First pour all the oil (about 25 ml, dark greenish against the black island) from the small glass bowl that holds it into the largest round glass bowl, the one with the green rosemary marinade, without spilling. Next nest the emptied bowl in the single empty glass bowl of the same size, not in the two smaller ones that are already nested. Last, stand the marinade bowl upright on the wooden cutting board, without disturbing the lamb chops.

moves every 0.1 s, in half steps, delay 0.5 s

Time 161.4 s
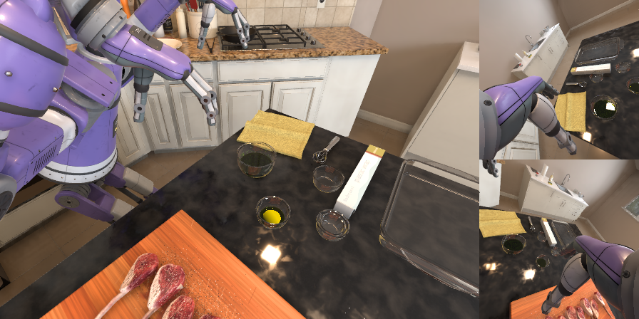C543 R472551338500600500599500513096t515488623i521606624m504606625r487607622e412555296 L487546418500600500401500487096t515512623i521394624m504394625r487393622e452521487

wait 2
Ri501500500r500489501
Ri502500500m501500500r500458494
Ri502500500m502500500r502437467
Rr503451448
Rr502480459
Rr501497481
Rr500499493
Rr500500495
R501502498r500501496
R507506498
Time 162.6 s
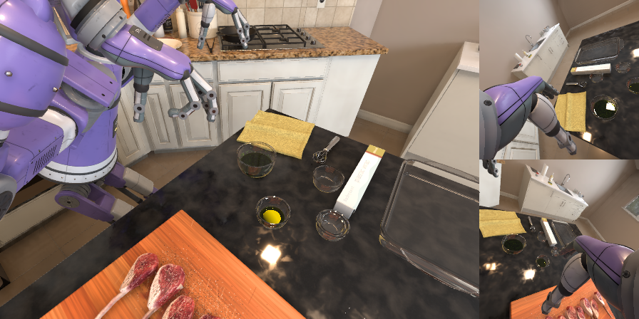C543 R472551338500600500599500513096t515488623i523605624m506606625r489542589e412555296 L487546418500600500401500487096t515512623i521394624m504394625r487393622e452521487

R517512496502504501500
R528522492502506501500e508510499
R539532488502506501500e513516500
R549540489500508500500
R557550488499508502500
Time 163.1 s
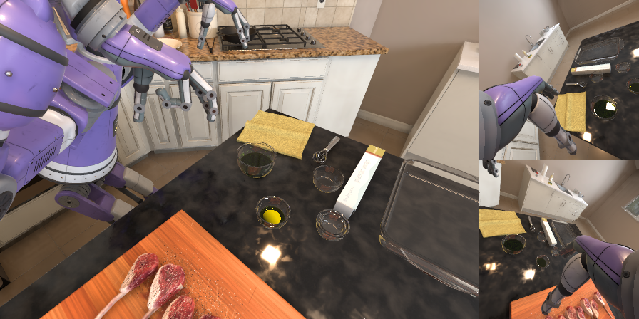C543 R472551338500600500599500513096t515488623i523606624m506606625r490540567e412555296 L487546418500600500401500487096t515512623i521394624m504394625r487393622e452521487

R563556491496508502500e530526502
R568566495496508502500e534528503
R571572500492506501500e539530507 Le499496502
R571576506489504501500e543530511 Le498500499
R572576511486502498500e545526512
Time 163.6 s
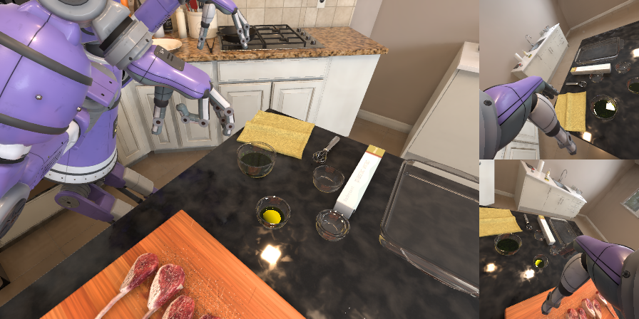C543 R478556336499600501600501509096t515488623i523606624m506606625r490540566e415559296 L487547418500600500401500487096t515512623i521394624m504394625r487393622e452521487

R569578517483500499500e545522512
R563574522481496497500e542516515
R556568524480494496500e541514517
R550564527480492496500e538510517
R543558526480492496500e535506517
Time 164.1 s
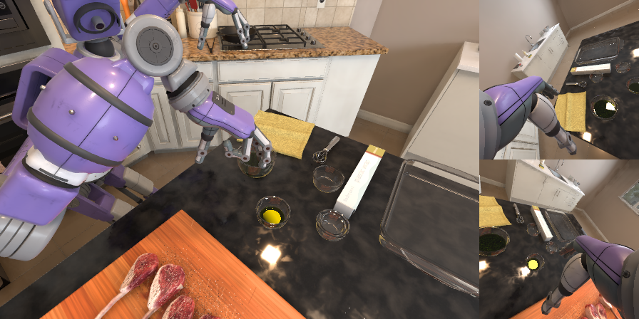C543 R497574335497600496600504502096t515488623i523606624m506606625r490540566e425566297 L487547418500600500401500487096t515512623i521394624m504394625r487393622e452520487

R537548524480492496500e532504514
R532540522481490494500e528502513
R524530518485492496500e522502511
R518522516488494495500e516500509
R512516510491496498500e510500506
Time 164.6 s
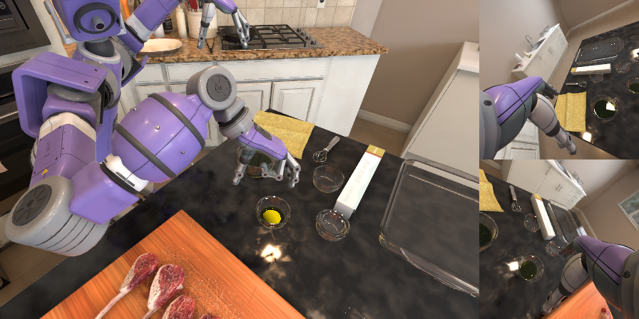C543 R513593339498598479600503504096t515488623i523606624m506606625r490540566e436571301 L487546418500600500401500488096t515512623i521394624m504394625r487393622e452520487

R506510505496496499500
hold
hold
hold
hold
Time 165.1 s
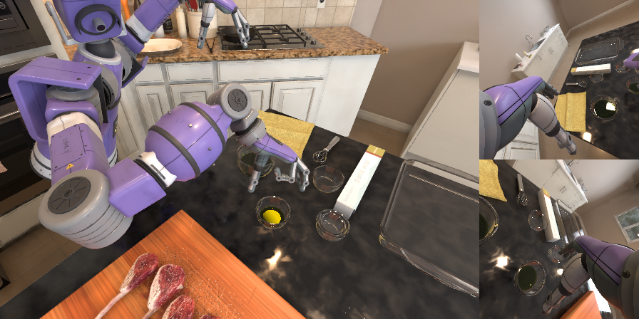C543 R521603344503593464599501511096t515488623i523606624m506606625r490540566e443572305 L487546418500600500401500487096t515512623i521394624m504394625r487393622e451520487

R500510500
R500522500
R499540502
R497552500
R498560499
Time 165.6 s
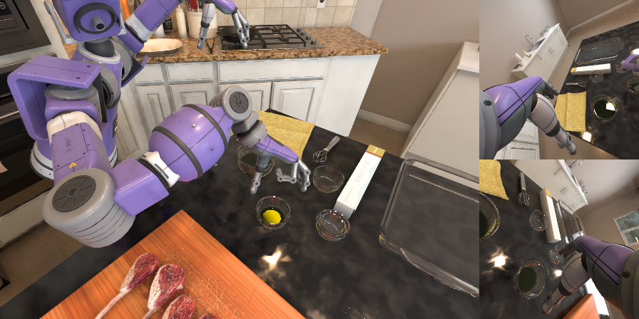C543 R522604345505593463599500513096t515488623i523606624m506606625r490540566e444572305 L487546418500600500401500487096t515512623i521394624m504394625r487393622e452520487

R500562497
R500560500
R499552502
R499536502
R500520500
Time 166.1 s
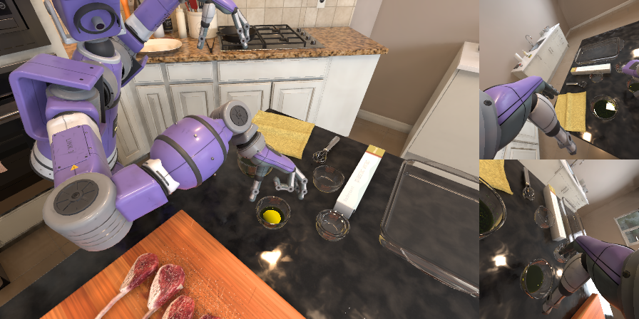C543 R521613345504593463599500513096t515488623i523606624m506606625r490540566e443574305 L487546418500600500401500487096t515512623i521394624m504394625r487393622e452520487

hold
R500502500
hold
hold
Rt500505501i500492501m500495500
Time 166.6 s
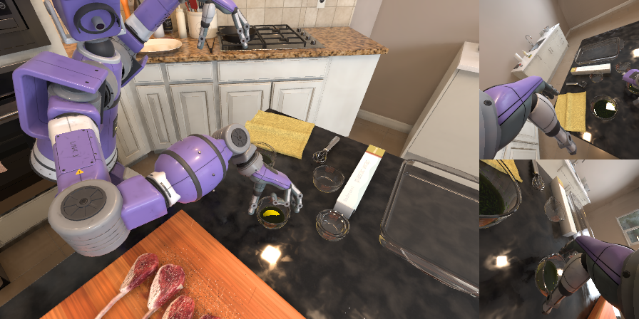C543 R521626345504593463599500513096t515488623i523606624m506606625r490540566e442578305 L487546418500600500401500487096t515512623i521394624m504394625r487393622e452520487

hold
Rt500504501i500493500m500495500
Rt500506500i501495500m500495500
Rt500506500i501495500m500495500
Rt500505500i500494500m500495500
Rt500499500i500499500m501495500
Rm501495500
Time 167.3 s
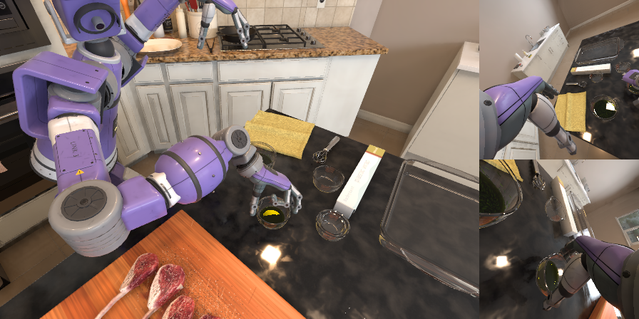C543 R521626345505593463599500513092t515492624i523598625m506602625r490540566e442578305 L487546418500600500401500487096t515512623i521394624m504394625r487393622e452520487

Rm500499500
Rt500512502i499494501m500498500r500500499
Rt500521502i499490501m500494500r500500497
Rt500526501i499488501m500490500
Rt501523501i499487501r500500497
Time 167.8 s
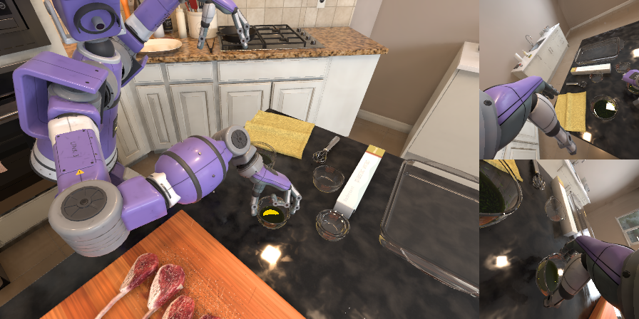C543 R521627345505593463599500513085t515495624i524594625m506595625r490540566e442578305 L487546418500600500401500487096t515512623i521394624m504394625r487393622e452520487

R500498500m500489499r500500497
R500492500i499486500
R500482503r500500497
R499470504
R497456516r500501497
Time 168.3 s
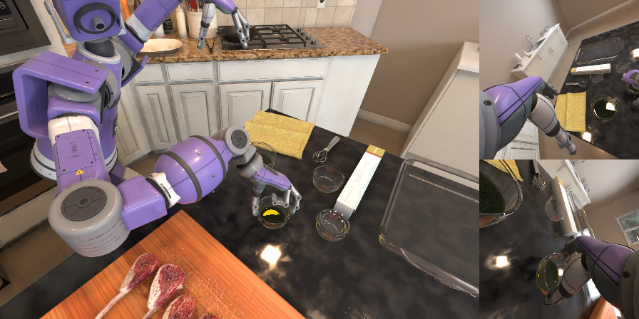C543 R521626345505593463599500513080t515499625i524594625m506595625r490540563e442578305 L487546418500600500401500487096t515512623i521394624m504394625r487393622e452520487

R494444532
R491444550500502500500
R491456563m499489500r500501498
R492466572
R491474576499502502500e554496541
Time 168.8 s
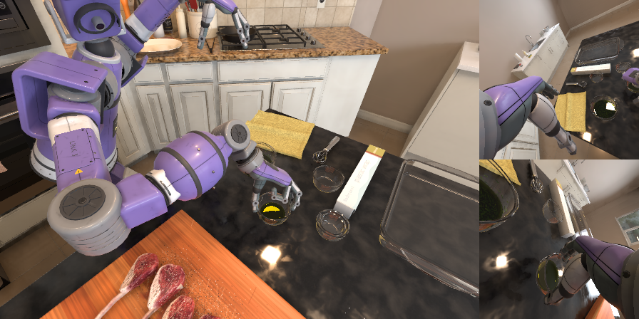C543 R521622345504593463599500513080t515499625i524593625m507594625r490541559e442577305 L487546418500600500401500487096t515512623i521394624m504394625r487393622e452520487

R489480577504502501500
R491484576514502502500
R492488574524502502500
R493490570527502502500
R490494570529502503500
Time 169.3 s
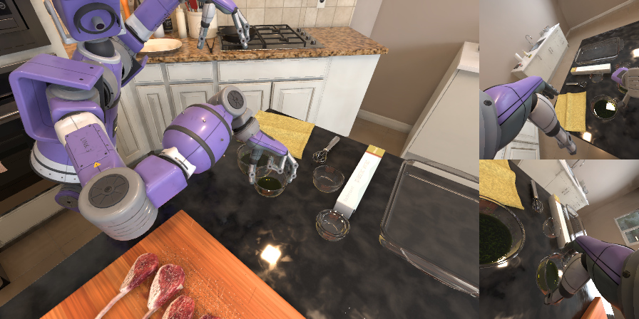C543 R519611358504593463599500512080t515499625i524593625m506594625r490542556e451576311 L487546418500600500401500487096t515512623i521394624m504394625r487393622e452520487

R487494571529502503500t499521501i500487501r500501500
R486494569529502503500
R487496571530502502500
R490496568527502502500
R491498560524500502500
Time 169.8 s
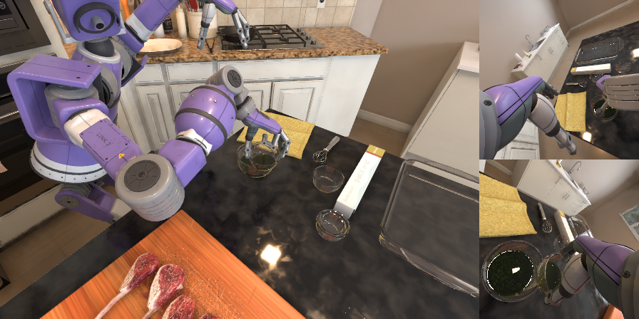C543 R516607380502598479600500510080t516499625i523593625m506594625r490542556e461577320 L487546418500600500401500487096t515512623i521394624m504394625r487393622e452520487

R491498550520500501500
R493500536516502500500
R496498523510502501500t502521500
hold
R500500503503500500500
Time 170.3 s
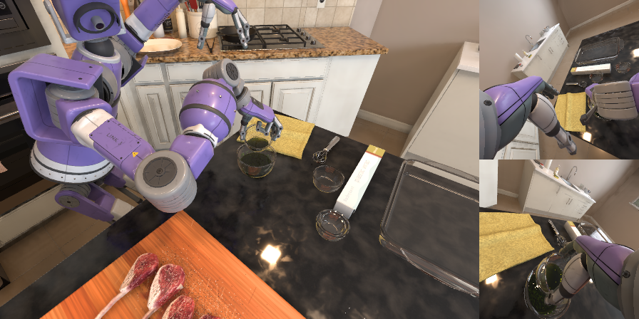C543 R513606399499600503600500508080t514499625i524593625m506594626r490543556e466580326 L487546418500600500401500487096t515512623i521394624m504394625r487393622e452520487

R500500500
hold
hold
hold
hold
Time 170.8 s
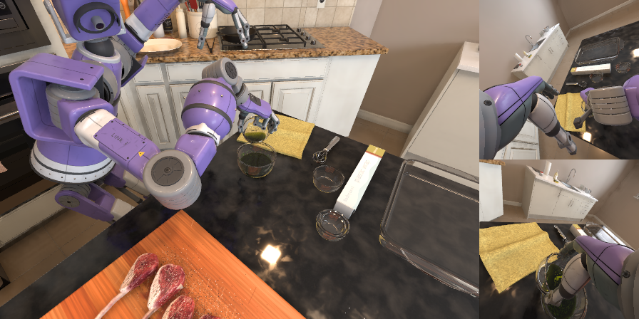C543 R512606407499599513600500507079t515499624i524593625m506594626r490543556e467582329 L487546418500600500401500488096t515512623i521394624m504394625r487393622e452520487

hold
hold
hold
hold
hold
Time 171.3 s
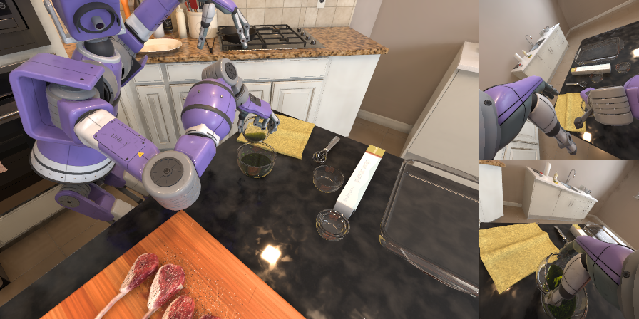C543 R512606407499599514600500507079t515499624i524593625m506594626r490543556e467582329 L487546418500600500401500487096t515512623i521394624m504394625r487393622e452520487

R500498497507500501500
R500496494517500501500
R499496492527500502500
R501496490533500502500
R500498487533500502500
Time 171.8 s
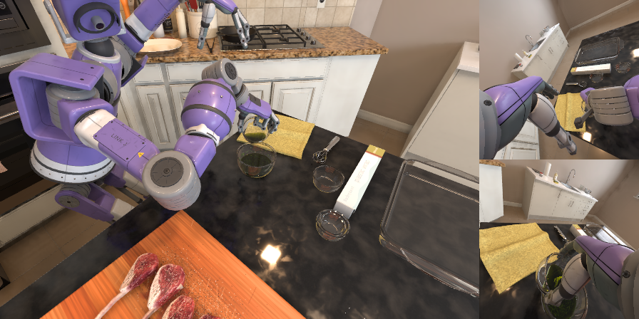C543 R512606407499599514600500507079t515499624i524593625m506594626r490543556e467582329 L487546418500600500401500487096t515512623i521394624m504394625r487393622e452520487

R502498486533500502500
R500500487531500503500
R500500487531500503500
R500502487530500502500
R502502486530500502500
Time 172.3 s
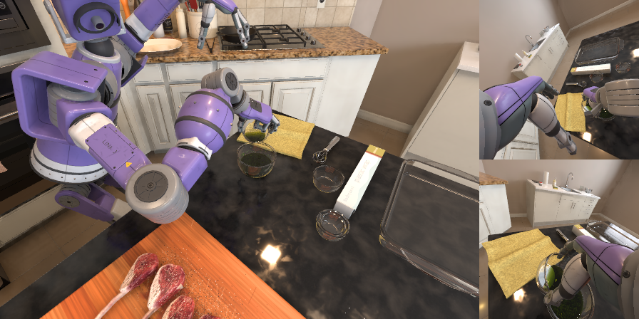C543 R512605406498594533600500507079t515499624i524593625m506594626r490543556e462584322 L487546418500600500401500488096t515512623i521394624m504394625r487393622e452520487

R502502486530500502500
R502502486530500502500
R500502487530500502500
R500502487530500502500
R500500487531500503500
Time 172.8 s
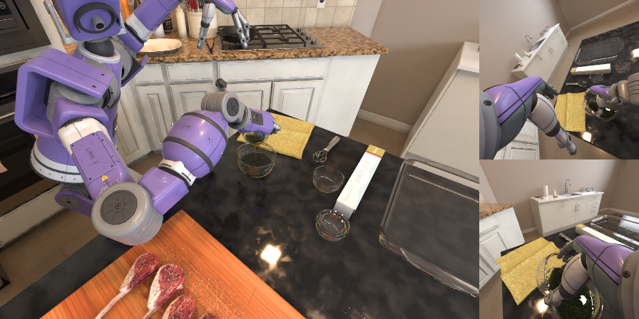C543 R512605404495581558600500507079t515499624i524593625m506594626r490543556e451587313 L487546418500600500401500488096t515512623i521394624m504394625r487393622e452520487

R500500484531500503500
R500502484534500503500
R500502484537500503500
R500502484540500502500
R503504484537500503500
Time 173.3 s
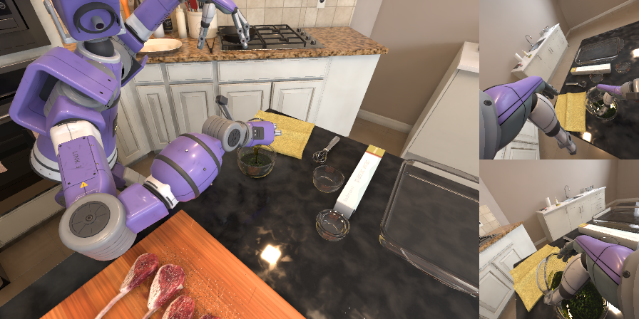C543 R512604401494565576600500508079t515499624i524593625m506594626r490543556e441587306 L487546418500600500401500488096t515512623i521394624m504394625r487393622e452520487

R502504486530500502500e482536503
R501504490523500501500e485536505
R498500496513500500500e490524505
hold
R499500502502500501500
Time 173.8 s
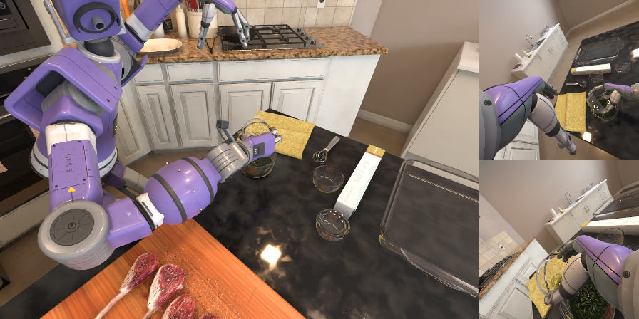C543 R512603397493534594600500508079t515499624i524592625m506594626r490543556e433588303 L487546418500600500401500488096t515512623i521394624m504394625r487393622e452520487

hold
hold
hold
hold
hold
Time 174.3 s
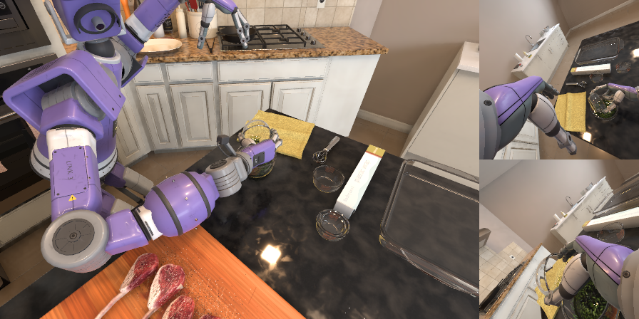C543 R512603396493521597600500508079t515499624i524592625m506594626r490543556e430595304 L487546418500600500401500488096t515512623i521394624m504394625r487393622e452520487

hold
hold
hold
hold
hold
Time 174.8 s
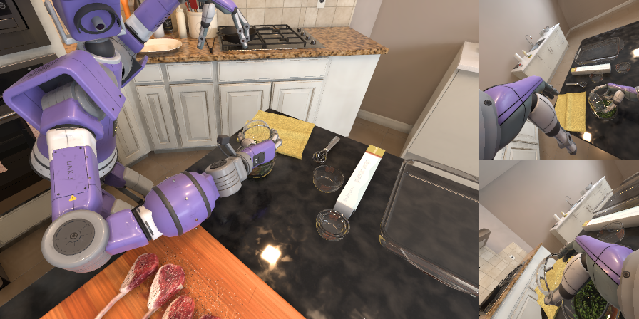C543 R512603396493521598600500508079t515499624i524592625m506594626r490543556e430595304 L487546418500600500401500487096t515512623i521394624m504394625r487393622e452520487

hold
hold
hold
hold
R499496504493498499500
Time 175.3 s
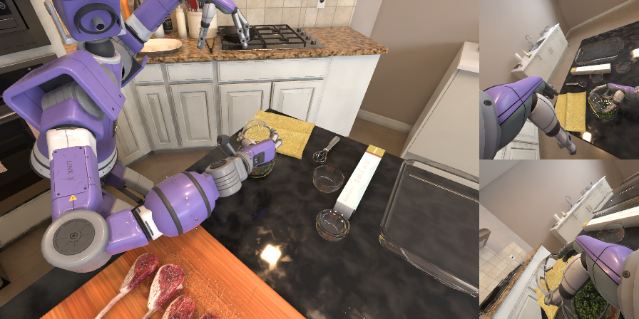C543 R512603396493521598600500508079t515499624i524592625m506594626r490543556e430595304 L487546418500600500401500487096t515512623i521394624m504394625r487393622e452520487

R499492507483498499500
R501488511473496498500
R504488511467496498500
R505488510464496496500
R508488509463496495500
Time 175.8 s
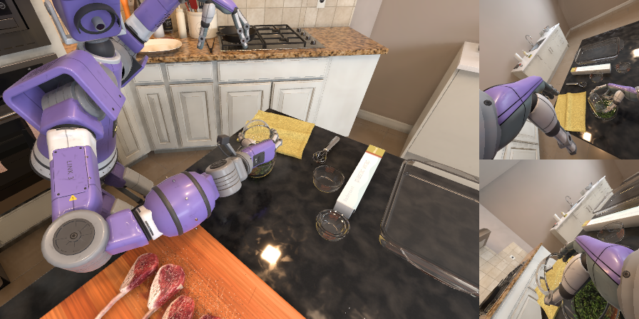C543 R512603396493521597600500508079t515499624i524592625m506594626r490543556e430595304 L487546418500600500401500487096t515512623i521394624m504394625r487393622e452520487

R513488506461496496500
R519490506461496496500
R526492501463496495500t502521501
R531494500463494495500
R536494494463494495500
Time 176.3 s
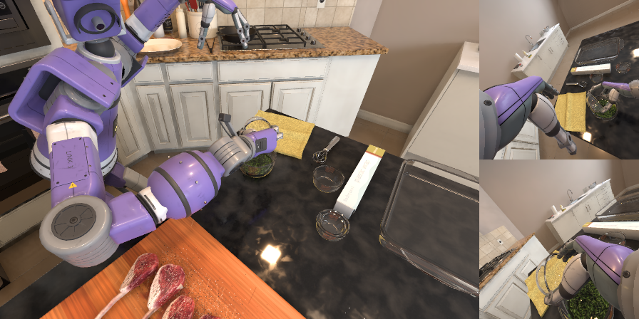C543 R513602398490546588599500511079t515499624i524592625m506594626r490543556e436585303 L487546418500600500401500487096t515512623i521394624m504394625r487393622e452520487

R541496492464496493500
R547496488464496493500
R551500486463494495500
R557502483464494493500
R562504479462496492500
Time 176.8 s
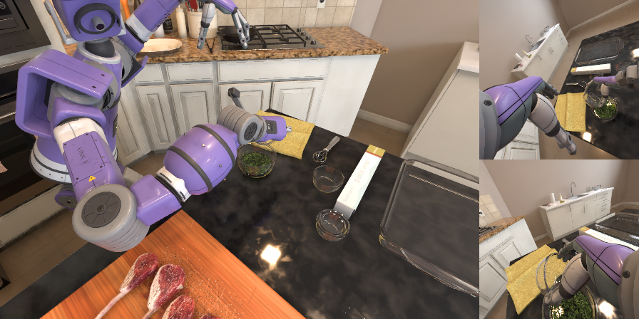C543 R519601398489573567599500516079t515499624i524592625m506594626r490543556e446584309 L487546418500600500401500487096t515512623i521394624m504394625r487393622e452520487

R565508476464496493500
R569508475464496490500
R570510473465496491500
R570512470464496490500
R567516468464496490500
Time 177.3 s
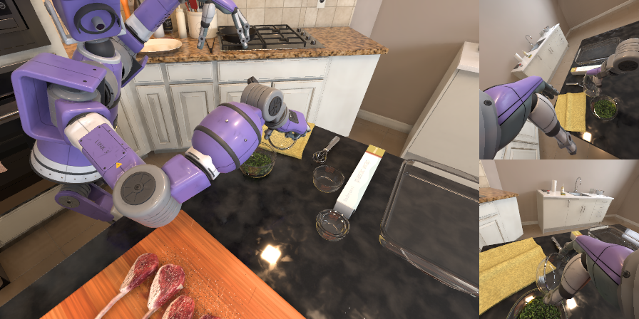C543 R533602393492592539598500520079t516499624i524592625m506594626r490543556e459581318 L487546418500600500401500487096t515512623i521394624m504394625r487393622e452520487

R564518468465496489500
R559520471465496489500
R555520476464494487500
R542522481462494489500
R531522485465496489500
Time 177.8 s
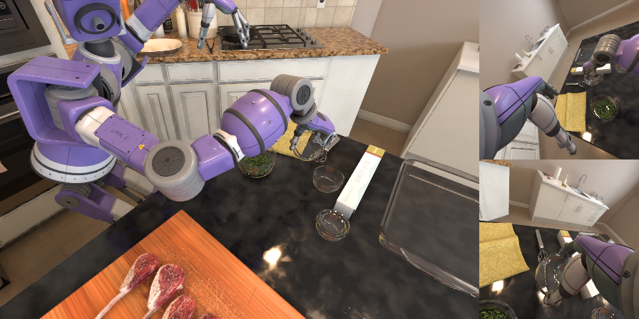C543 R551605385497600508597501524079t516499624i524592625m506594626r490543556e469577330 L487546418500600500401500487096t515512623i521394624m504394625r487393622e452520487

R518522491472496489500t500521501
R508518496480496493500
R503510500488498495500
hold
hold
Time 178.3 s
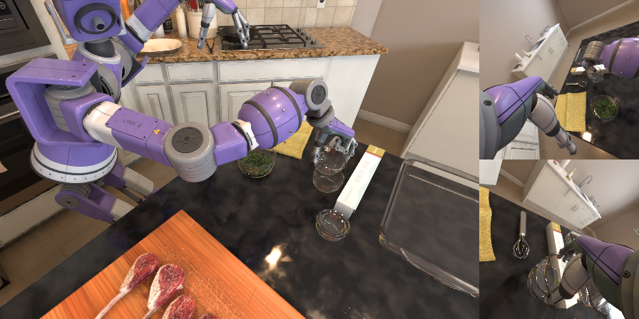C543 R564610377506597476596501528079t516499624i524592625m506594626r490543556e475574341 L487546418500600500401500487096t515512623i521394624m504394625r487393622e452520487

hold
hold
hold
hold
Rt499521500
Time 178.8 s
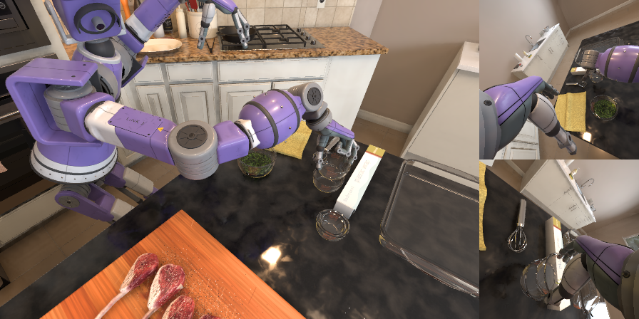C543 R567613376511593464595500530079t516499624i524592625m506594626r490543556e476575343 L487546418500600500401500488096t515512623i521394624m504394625r487393622e452520487

hold
hold
hold
hold
R498512499
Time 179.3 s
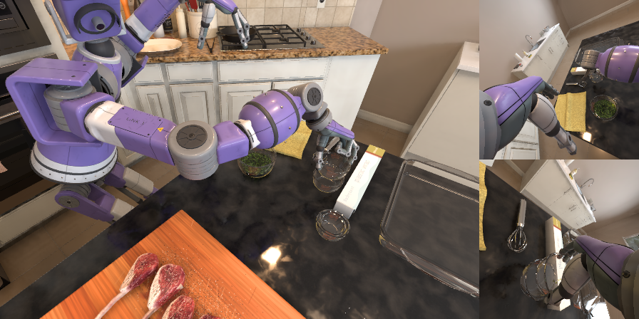C543 R567613376511593464595500530079t516499624i524592625m506594626r490543556e476575343 L487546418500600500401500487096t515512623i521394624m504394625r487393622e452520487

R497526500
R497536500
R497536500
R497528500
R499514502
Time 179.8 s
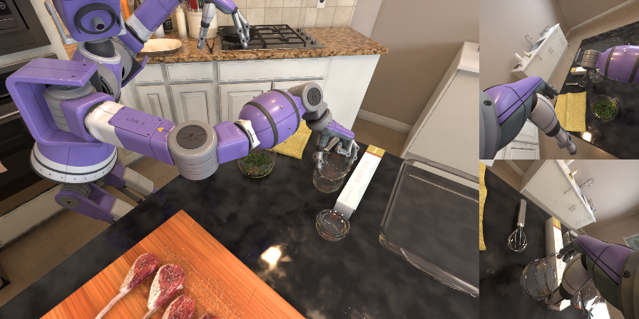C543 R567613376511593464595500530079t515499624i524592626m506594626r490543556e476575343 L487546418500600500401500487096t515512623i521394624m504394625r487393622e452520487

hold
hold
Rt502521501
hold
hold
